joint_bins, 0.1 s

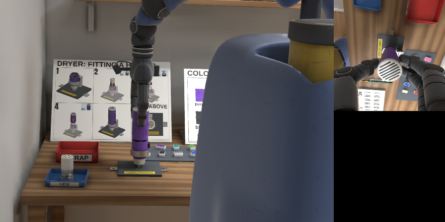R joints 144 -4 -137 106 -27 40 -147, 669 128 168, 0 0 -100, 97 -23 0, 42, tips 0 -34 176, 15 31 178, -15 31 178. Torso joints 529. Camera -844 617 584, 91 -34 -24, -34 -94 4

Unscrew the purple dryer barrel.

126 130 132 127 122 128 138 81 128 127 128 128 129 128 128 129 128 127
